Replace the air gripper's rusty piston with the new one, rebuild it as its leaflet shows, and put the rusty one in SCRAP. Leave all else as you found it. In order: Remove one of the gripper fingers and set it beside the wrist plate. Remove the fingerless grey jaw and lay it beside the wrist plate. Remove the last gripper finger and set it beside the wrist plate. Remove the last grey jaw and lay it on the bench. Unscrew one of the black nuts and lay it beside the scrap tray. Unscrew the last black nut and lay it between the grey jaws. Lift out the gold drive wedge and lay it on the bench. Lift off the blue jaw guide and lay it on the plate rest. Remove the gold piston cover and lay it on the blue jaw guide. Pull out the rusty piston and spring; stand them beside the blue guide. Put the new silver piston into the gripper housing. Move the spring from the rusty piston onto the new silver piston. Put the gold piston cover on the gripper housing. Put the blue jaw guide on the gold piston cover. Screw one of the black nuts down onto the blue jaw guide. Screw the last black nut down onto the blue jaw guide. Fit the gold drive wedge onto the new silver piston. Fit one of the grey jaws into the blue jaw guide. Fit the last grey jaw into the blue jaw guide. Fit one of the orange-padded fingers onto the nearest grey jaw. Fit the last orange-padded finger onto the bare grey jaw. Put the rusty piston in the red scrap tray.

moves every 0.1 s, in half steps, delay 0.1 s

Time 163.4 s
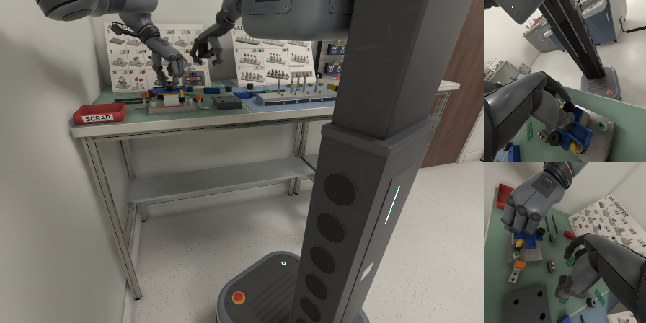C528 R471528482499600500408499540021t517521608i526572609m506544575r487540567e566435498 L443538454500600500406500533011t517473623i525434625m506456575r487460567e424484377

L497500497500406500500t501488497i499511496
L497498497500396500500t502488497i499511497m500500497r500500497
L498498496500396500500t503488497i499512496m500500497r500500497
L498498496500396500500i499513496m500500497r500500497
L498498496500396500500t504488497i499514496m500500497r500500497
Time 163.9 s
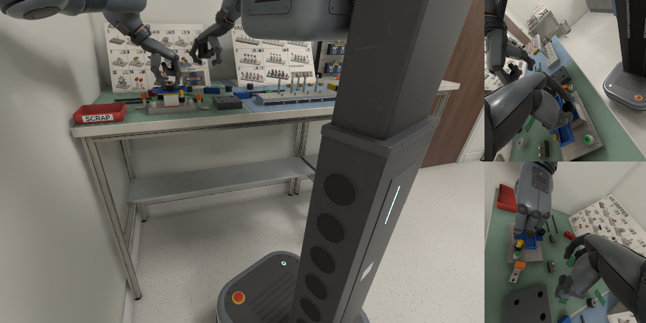C528 R471528481499600500408499540021t517521608i526572609m506544575r487540567e566435498 L442538453499600499414499450008t515470623i525435625m506456570r487460562e421483353

L500500496500396500500
L500500496501398502500m500500497r500499497e521522435
L502500495503400501500
L501498497503418501500
L502498499503458501500m500500497r500499498
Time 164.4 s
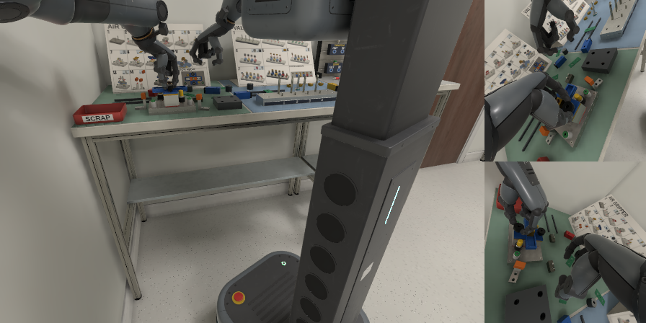C528 R471528481499600500408499540021t517521608i526572609m506544575r487540567e566435498 L443538453500600500488500401008t515470623i525435625m506456566r487459558e426488339

hold
L502500499500498500500
hold
hold
L499498498t502494499i499508498
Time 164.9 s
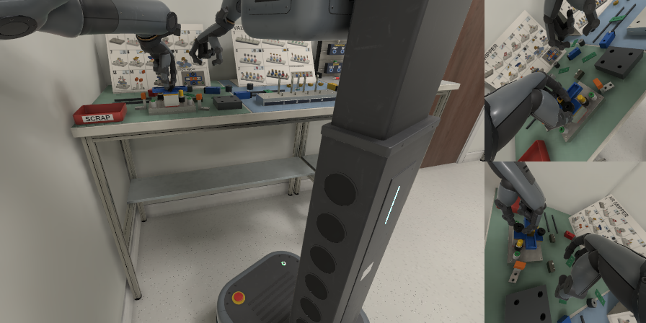C528 R471528481499600500408499540021t517521608i526572609m506544575r487540567e566435498 L443538453500600500500500400008t515470623i525435625m506456564r487458556e426489339

L499498498500506500500t500499500i500501500
L499500498498540501500t500501500i500499500
L499500498498578501500t500501500i500499500
L498500501500596500500t500502500i500499500
L499498503501598497500t500503500i500499499e484486554
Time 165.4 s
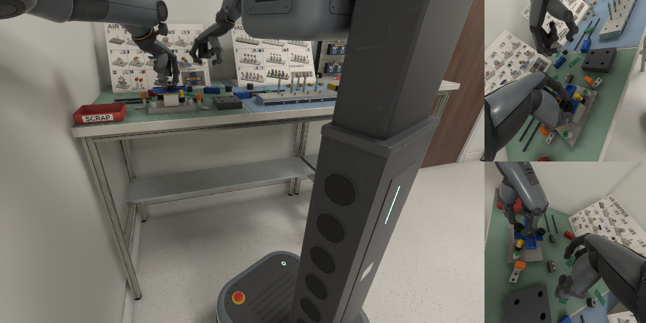C528 R471528481499600500408499540021t517521608i526572609m506544575r487540567e566435498 L442538453499600499455499411011t515471623i525432626m506456564r487458556e422482343

L502498504501602497500t500503500i500499499
L503498503501604497500i500499499
L503498503501606497500
L503498503499604498500t502499500i500501500m500500511r500502510
L503498503500604500500t502496501i499505501
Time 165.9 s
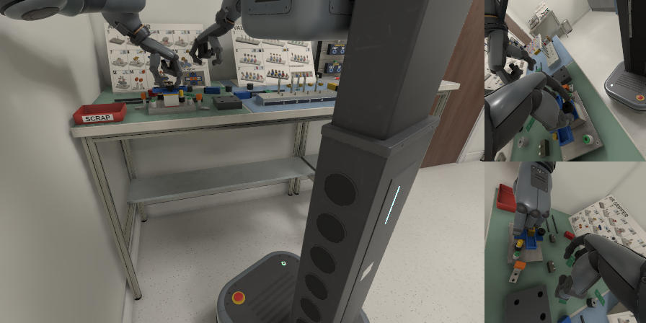C528 R471528481499600500408499540021t517521608i526572609m506544575r487540567e566435498 L443538453500600501401500484014t515474623i526431624m506456566r487459558e422484365

L503498503500602500500i499508501m500500509
L503500501498572501500t501496500i500505500
L503500501498530501500t501498499
L499500498498472501500t500492498i499508497m500500499r500500499
L497500497498424501500t501487496i499513495m500500497r500500497e487500436
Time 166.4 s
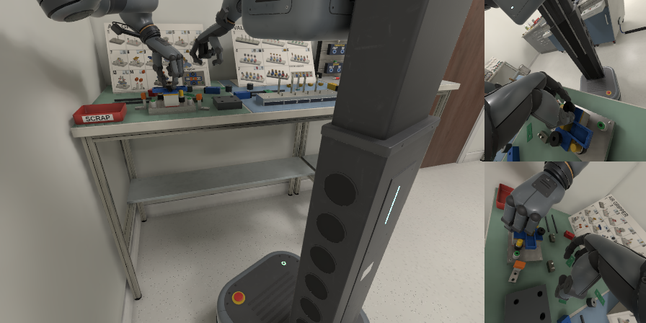C528 R471528482499600500408499540021t517521608i526572609m506544575r487540567e566435498 L443538454500600500403500525010t517472624i525435625m506456574r487460566e424484376

L497498497500402500500t501485495i499514495
L497498497500396500500t503485496m500500497r500500497
L498498496500396500500m500500497r500500497
L498498496501396502500t505487497i499514496m500500497
L498498496501396502500m500500497r500500497
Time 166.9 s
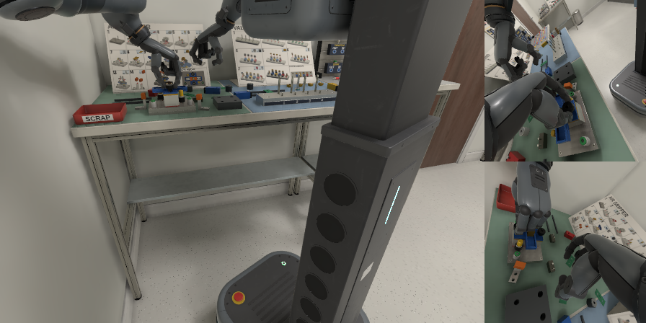C528 R471528481499600500408499540021t517521608i526572609m506544575r487540567e566435498 L442538453499600499422499437007t514469623i525435625m506456569r487460561e422483352

L498498496500400500500
L500500496500402500500i499515495m500500497r500499497e521524441
L502500495501400502500t504488497i499515495m500500497
L501498497503424501500t502494499i500507498m500500499r500500499
L501498497503464501500t499500500i500500501m500500502r500501502
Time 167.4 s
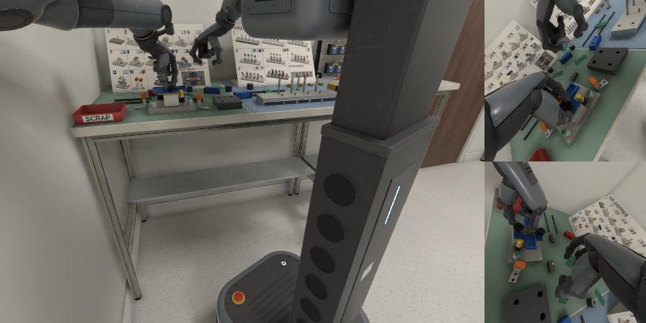C528 R471528481499600500408499540021t517521608i526572609m506544575r487540567e566435498 L442537453501600500496500400008t515470623i525435625m506456565r487459558e426489339

L501500497501516502500t500501500i500499500r500501502
L500500500500566500500t500502500i500499500e481466517
L498500501500592500500t501502500i500499499
L497500503500598500500t500504500i500498500
L500498504501602497500i500497500
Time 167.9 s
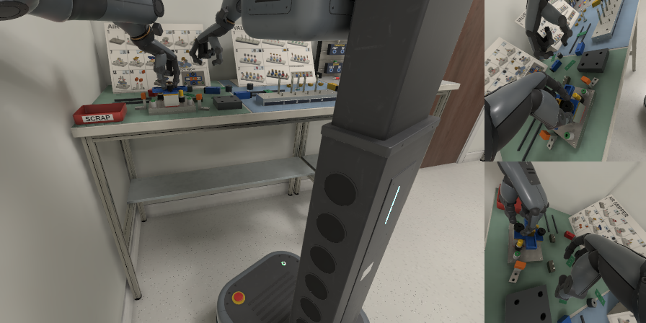C528 R471528481499600500408499540021t517521608i526572609m506544575r487540567e566435498 L442538453499600500446499416012t515472623i526430625m506456568r487460560e422483345

L504498505501604497500
L504496505501604497500t500502500i500499500
L504498505499606498500t501502500i500501499m500500503r500500503
L505498502499606498500t502495500i499508499m500500507r500500507
L505500502500606500500t502495500i499507499
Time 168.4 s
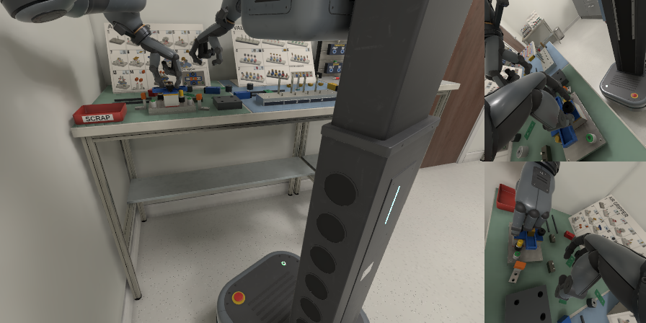C528 R471528481499600500408499540021t517521608i526572609m506544575r487540567e566435498 L443538453500600501400500497014t516475623i526431625m506456571r487460563e423485368

L503500501500584500500
L502498499498546501500t501501500i500501500
L501500497498496501500t500496499i500506499m500500499r500500499
L499500498498444501500t500490497i499511497m500500497r500500497
L497500497498408501500t501486496i499513496e486500419
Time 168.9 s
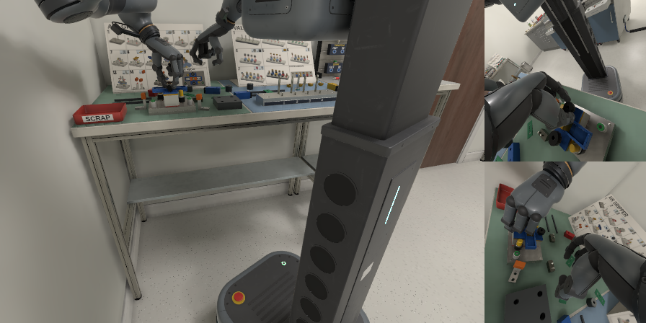C528 R471528482499600500408499540021t517521608i526572609m506544575r487540567e566435498 L443538454500600500401500516009t516472623i525436625m506456573r487460565e424485374

L497498497500396500500m500500497r500500497
L497498497500396500500t503487497i499513496m500500497r500500497
L497498497500396500500t504487497m500500497r500500497
L498498496501396502500m500500497r500500497
L498498494501398502500m500500497r500500497
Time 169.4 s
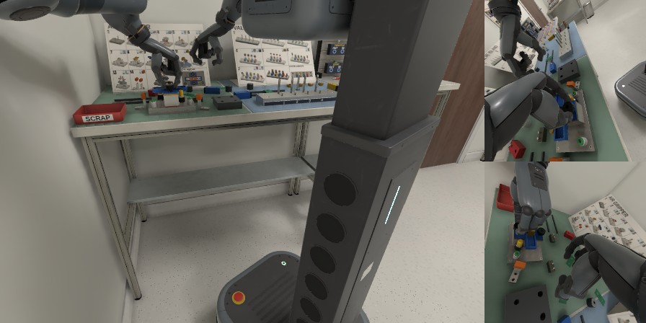C528 R471528481499600500408499540021t517521608i526572609m506544575r487540567e566435498 L442538453500600499430499429007t515470623i525436625m506456569r487460561e422483350

L500500494500400500500e516510435
L500500496500398500500t504489497m500500497r500499498e529546451
L500498496503412501500
L501498497503450501500
L501500497501484502500t504489497m500499498r500499499
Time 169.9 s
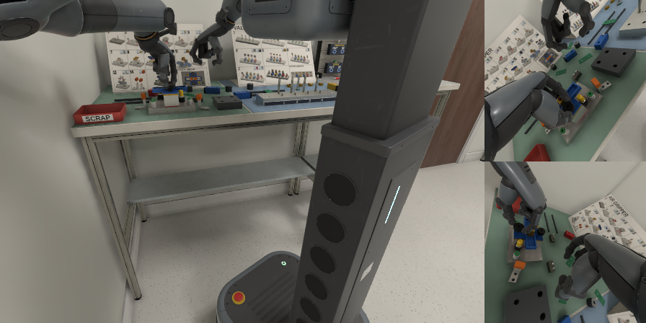C528 R471528481499600500408499540021t517521608i526572609m506544575r487540567e566435498 L442537453501600500499500400007t515469623i525435625m506456565r487459558e427491339

hold
hold
Lt502493498i499509497
L499498498500506500500t500499500i500502500m500500501
L499500498500540500500t500501500i500499500
L500500500498578501500t500502500i500499500
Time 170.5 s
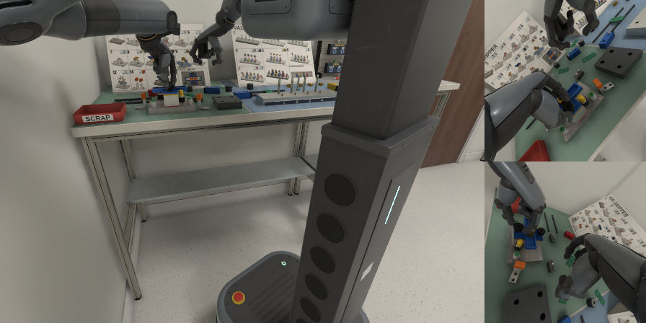C528 R471528481499600500408499540021t517521608i526572609m506544575r487540567e566435498 L443537453500600500495500400009t515470623i525434625m506455564r487458557e426489339

L498500501498598501500t500502500i500499500
L500498504502604499500t500503500i500499500e481486560
L502498506501604497500t500503500i500498499
L503498503501606497500
L503498503501606497500t501502500i500500499m500501504r500501504
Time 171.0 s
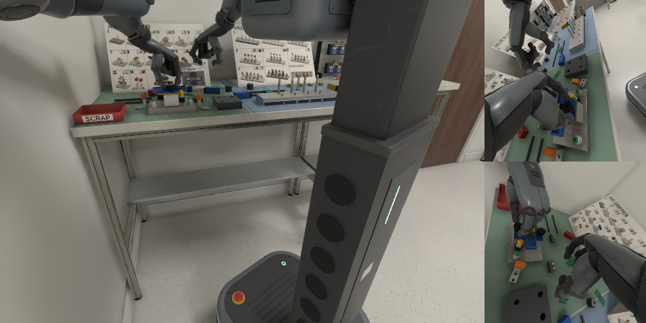C528 R471528481499600500408499540021t517521608i526572609m506544575r487540567e566435498 L442538453499600500419499442014t515473623i526431625m506455564r487458557e422485355

L503498503499606498500t502499500i500502500m500501511r500502510
L506498504499606498500t502496501i499508501
L505498502500600500500t501496501i499506501m500500506
L503500501500566500500t501497500i500505500
L500500500498524501500i500504498
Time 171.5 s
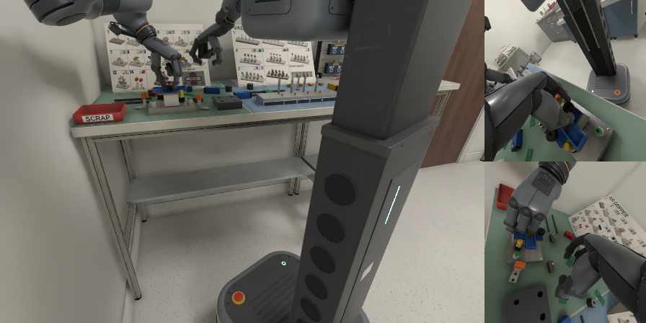C528 R471528481499600500408499540021t517521608i526572609m506544575r487540567e566435498 L443537454500600501404500529010t517472624i525434626m506456575r487460567e425485377

L499500498498468501500t500492498i499509497m500500498r500499498
L497500497498422501500t501487496i499514495m500500497r500500497e487500432
L496498495498400501500t501486496i499514495m500500497
L497498497500396500500t503486496i499515495m500500497r500500497
L497498497501396502500m500500497r500500497
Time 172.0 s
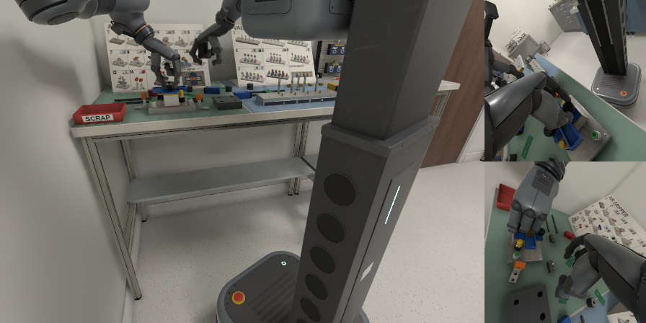C528 R471528481499600500408499540021t517521608i526572609m506544575r487540567e566435498 L443538453500600499402500479007t514470623i525436625m506456572r487460564e422485361

L498498496501394502500t505487497m500500497r500500497
L498498494500396500500m500500497r500500497
L498498494500400500500
L500498496501402502500m500500497r500499497
L500498496501404502500t504490497i499514496
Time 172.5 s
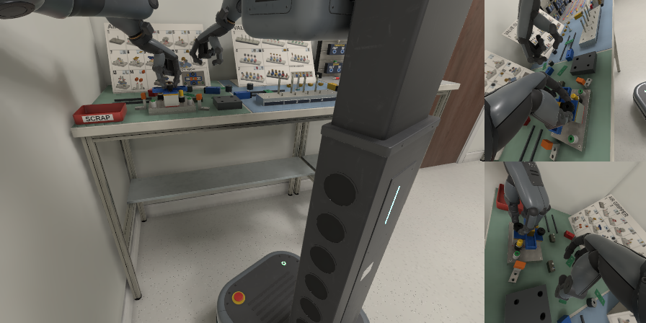C528 R471528481499600500408499540021t517521608i526572609m506544575r487540567e566435498 L442537453500600499460499408007t515469623i525435625m506456568r487460560e424484342

L500498496503430501500t502495499i500506499m500500499r500500499
L501498497503468501500t499500500i500500499m500500502r500501502
L502500499501520502500t500501500i500499500
L500500500500568500500t500502500i500499500
L498500501500592500500t500503500i500499500e477460533
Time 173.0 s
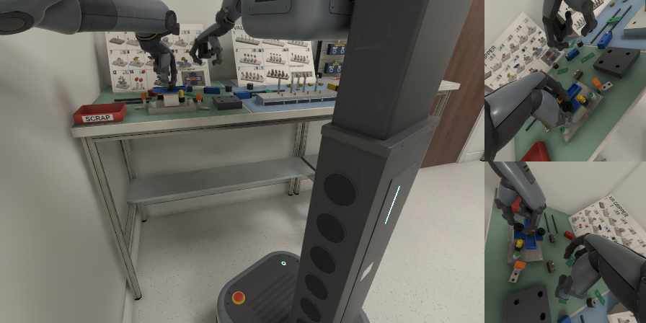C528 R471528481499600500408499540021t517521608i526572609m506544575r487540567e566435498 L443537452500600500485500401010t514470623i525432625m506456568r487460560e424484340

L497498503500598500500t500504500i500498500
L502498504501602497500i500498499
L504498505501604497500
L504498505501604497500t500501500
L503498503499606498500t501502500i500501500m500500503r500500503
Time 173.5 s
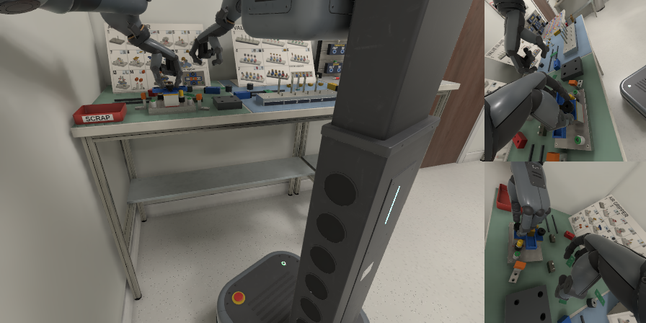C528 R471528481499600500408499540021t517521608i526572609m506544575r487540567e566435498 L442538453499600500417500444015t514474623i526430625m506456568r487460560e421482353

L505498502499606498500t502495500i499505500m500500507r500500507
L505500502500604500500t502496500i499509500
L504500500498582501500i500504500
L502498499498542501500t501501500i500499500
L499500498498490501500t501495499i500504499m500500499r500500499
